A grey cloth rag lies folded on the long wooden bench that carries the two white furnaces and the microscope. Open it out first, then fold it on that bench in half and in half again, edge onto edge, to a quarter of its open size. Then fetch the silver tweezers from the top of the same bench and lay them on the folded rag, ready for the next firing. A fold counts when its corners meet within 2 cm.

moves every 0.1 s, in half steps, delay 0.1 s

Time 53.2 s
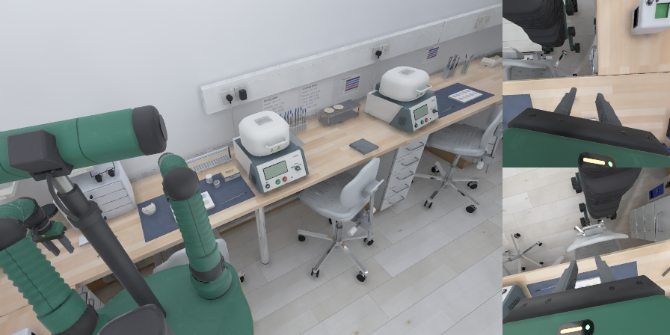C539 R411715451500600500410500457040e443617386 L288726418501600499401501488045e330626361

L513540561502536501503
L513540561502534501500
L510540562502534501500
L510544559502536501500
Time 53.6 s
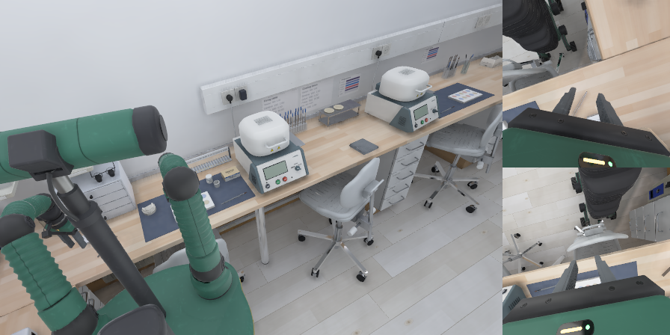C539 R411715451500600500410500457040e443617386 L290736432500600499401501514048e325634371

L513548556503534500500
L511554552503520500500
L509562548502506501503
L507568543
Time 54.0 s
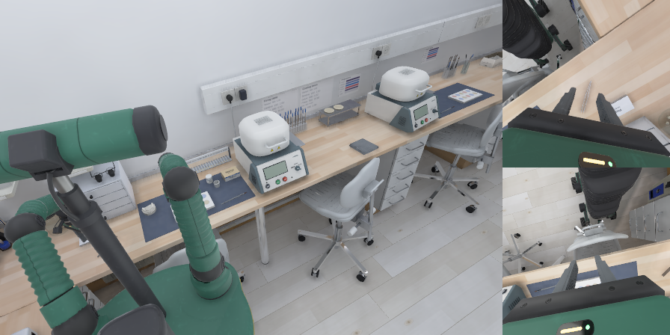C539 R411715451500600500410500457040e443616386 L292747445501600499407501536048e321644381

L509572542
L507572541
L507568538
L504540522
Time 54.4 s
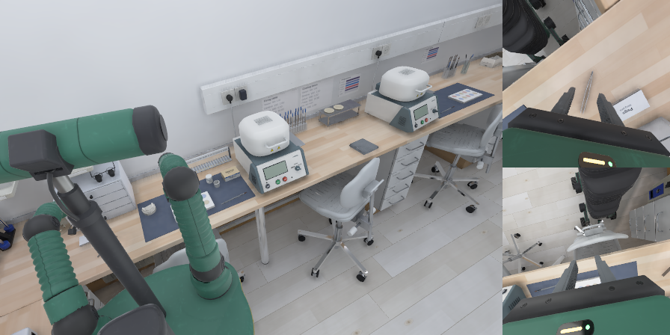C539 R411715451500600500410500457040e443616386 L294763454501600499407501537051e320658391

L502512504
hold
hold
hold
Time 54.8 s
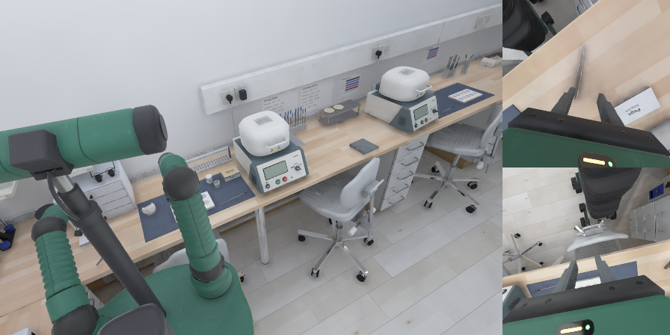C539 R411715451500600500410500457040e443616386 L295769457500600499407500536051e320663393

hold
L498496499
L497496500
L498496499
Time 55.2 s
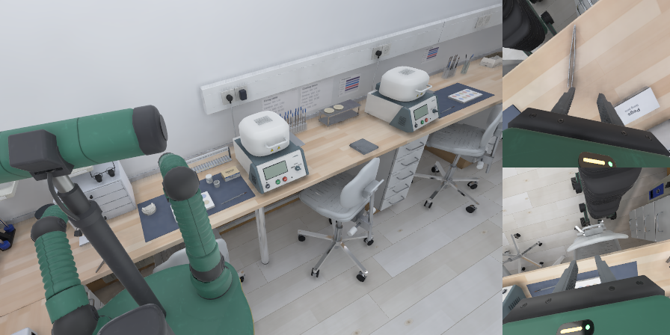C539 R411715451500600500410500457040e443616386 L294769457500600500407500536051e320663393

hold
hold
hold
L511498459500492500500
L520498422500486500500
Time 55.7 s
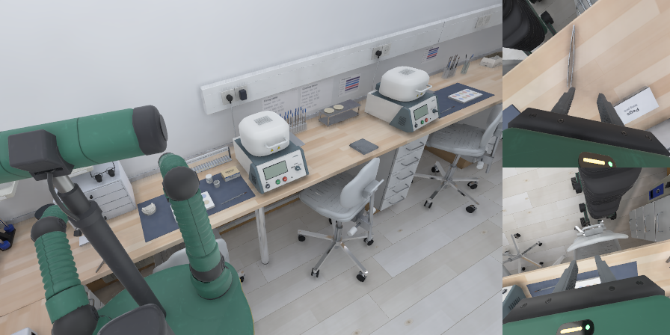C539 R411715451500600500410500457040e443616386 L294769457500600500407500536051e319663393

L523494406502482501500
L522494410500482500500
L514496444
L506498481
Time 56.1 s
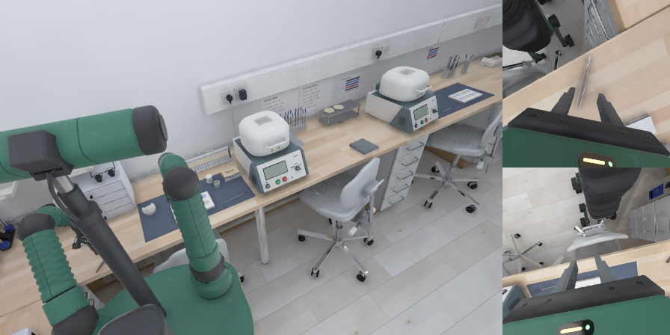C539 R411715451500600500410500457040e443616386 L298769440499600500403499525051e321649385

hold
hold
L500512497500502500493
L501526493500504500500
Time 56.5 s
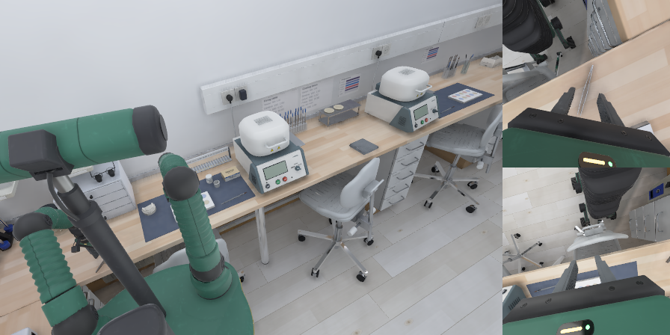C539 R411715451500600500410500457040e443617386 L299769438500600500403500524051e321648384

L501524496500504500493
L501516498500502500493
L501506498500500500493
L501500498500500500495
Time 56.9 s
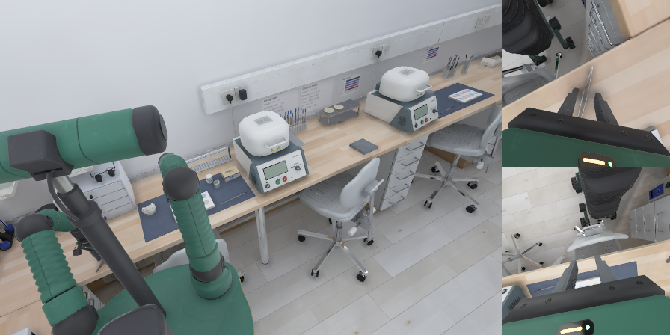C539 R411715451500600500410500457040e443616386 L299774437500600499403500526037e320651386

L501496498502500501493
hold
L501496498500500500493
hold
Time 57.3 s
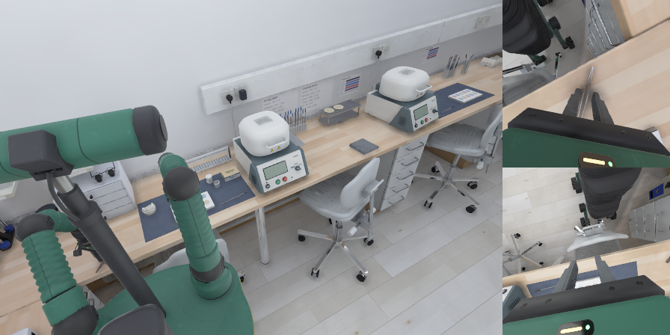C539 R411715451500600500410500457040e443616386 L299775437500600500403500526027e320651386

L501498498500500500493
hold
L501496498500500500496
hold
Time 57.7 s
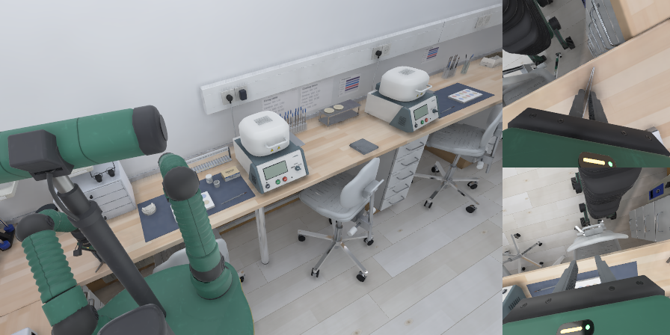C539 R411715451500600500410500457040e443616386 L299775437500600500403500526013e320651386

L500496500501500498497
hold
hold
hold
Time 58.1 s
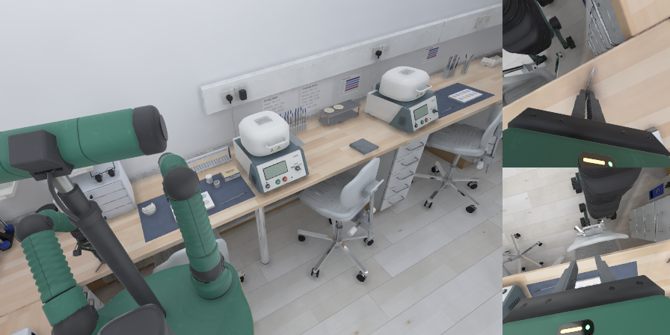C539 R411715451500600500410500457040e443616386 L299775437501600500403501526007e319651385

L501474498
L503446497
L504424490
L506410484
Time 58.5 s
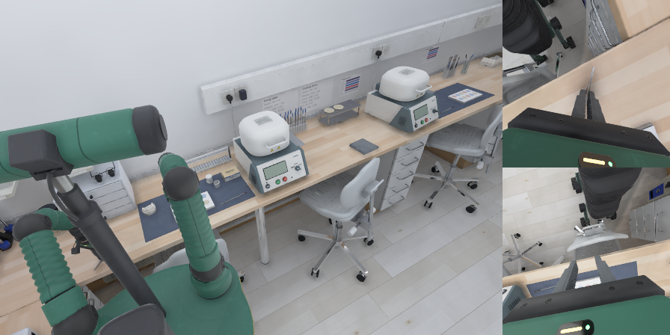C539 R411715451500600500410500457040e443616386 L299769437501600500403500526007e321647383

L510404482
L512404484
L509404484
L507404482
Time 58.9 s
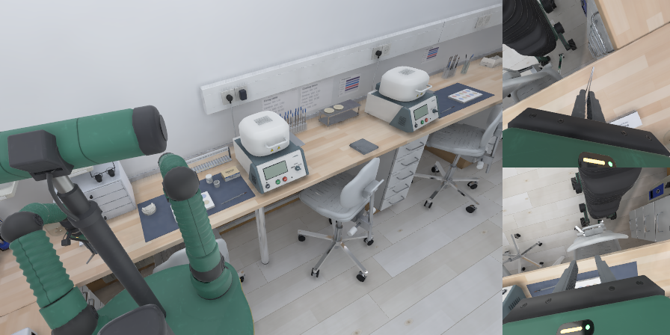C539 R411715451500600500410500457040e443617386 L300750434500600501403500526007e326636375

L511408478
L516412469
L521420457497504500500
L526428446497508500500
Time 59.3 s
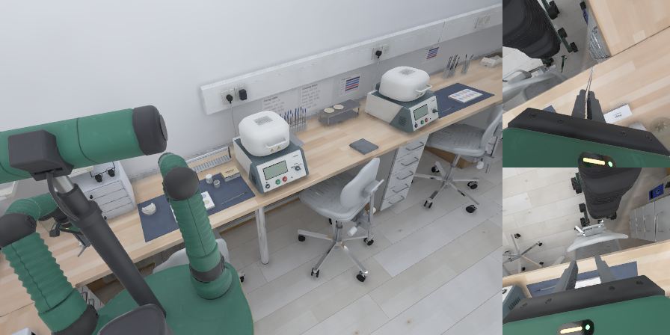C539 R411715451500600500410500457040e443617386 L302730429500600501403500526007e332627365

L532434435500510500500
L533442434498510499500
L522464456
L509486484498502499500
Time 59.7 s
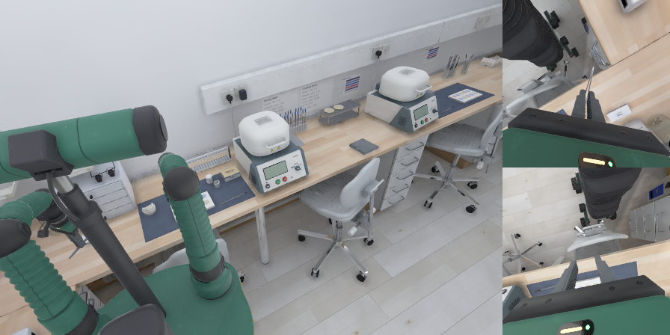C539 R411715451500600500410500457040e443617386 L308716417499600501405499532007e342619351

hold
hold
hold
hold
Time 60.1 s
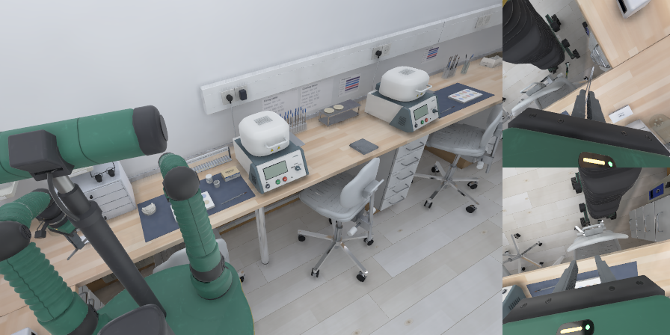C539 R411715451500600500410500457040e443617386 L309715415500600500406500533007e343619350

L502496494
hold
hold
hold
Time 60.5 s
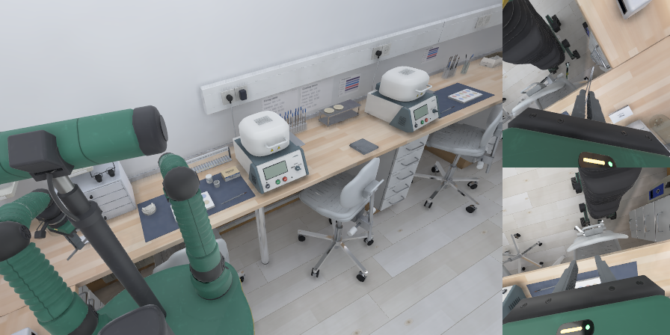C539 R411715451500600500410500457040e443617386 L309715415500600500406500533007e344619350

B496499500
B484497501
B469493502
B459490503
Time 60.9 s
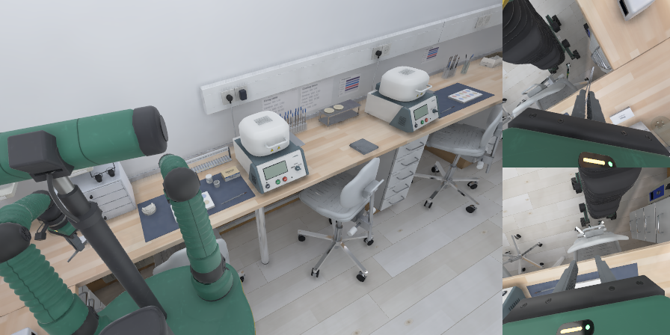C539 R412716448501600499410500457040e445617384 L311716412501600499406501533007e345619347

B458490503
B465492502
B479495501
B493498500
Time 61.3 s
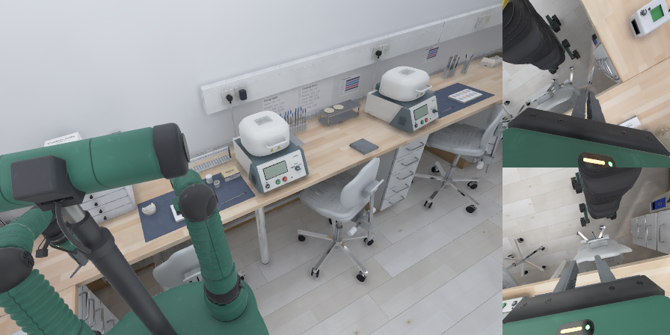C539 R425714432500600500410500457040e455616370 L324714395499600501405499532007e357619333

B500496500
L492502503 B500490500
B499484500
B498478500
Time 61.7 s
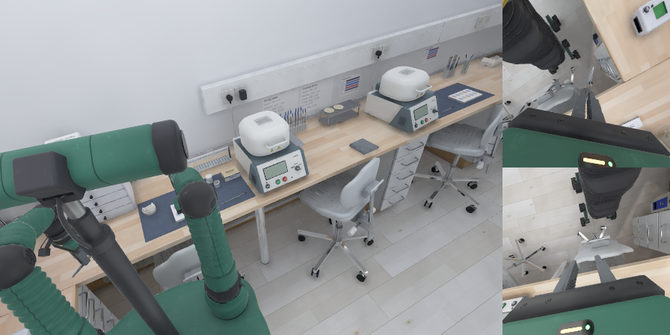C539 R425715435501600500410501457040e458617370 L324716397501600500405501532007e359619332

B496472500
B495467500
B496463500
B495459500
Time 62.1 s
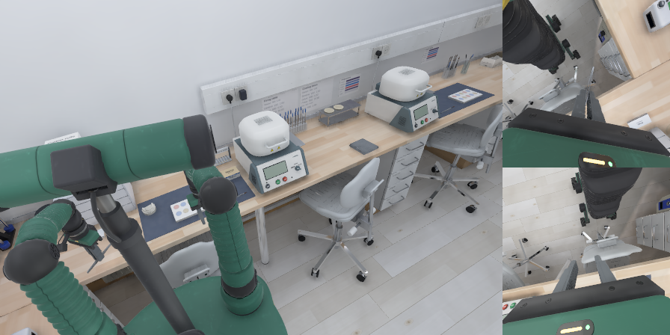C539 R439715438500600500410500457040e470617373 L338715401500600500405500532007e371619336

B494455500
B494451500
B493447500
B492443500
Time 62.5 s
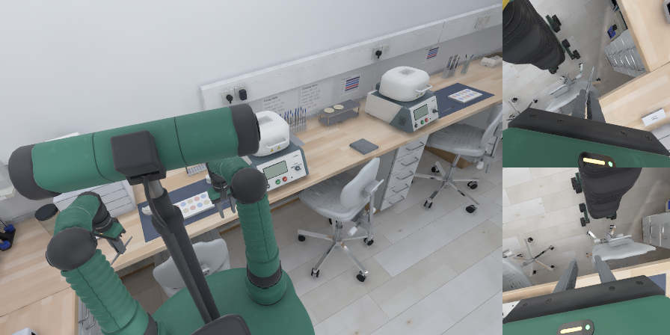C539 R459715445501600500410500456040e489617380 L358715407500600500405500532007e390619342

B492439500
B492437500
B492435500
B492432500
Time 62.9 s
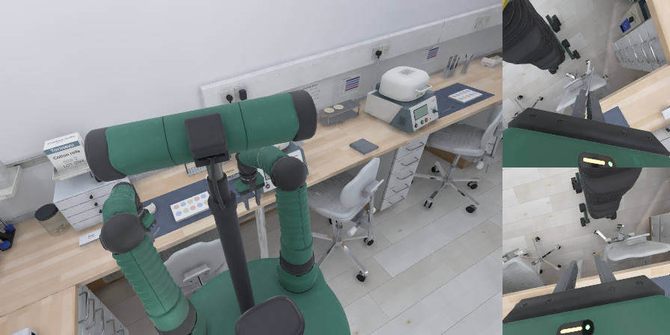C539 R486715454500600500410500457040e515617388 L385715416500600500405500532007e416619350

B491431500
B491430500
B491429500
B491429500
